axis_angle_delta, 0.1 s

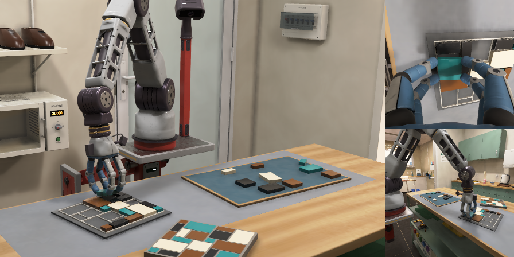R 646 -397 42, 19 3 -98, 96 19 19, 41, tips 18 -28 146, 18 28 146, -18 28 146, -18 -28 146. Camera 1945 -1087 570, -77 59 -23, 60 80 2

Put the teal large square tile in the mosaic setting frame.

position: 0.0 0.0 -0.5; rotation: -0.27 -0.01 -0.96 0.1; gripper: 2.6; thumb: 0.0 1.0 -0.3; index: 0.0 -1.5 -0.4; middle: 0.0 -1.5 -0.5; ring: 0.0 1.6 -0.5
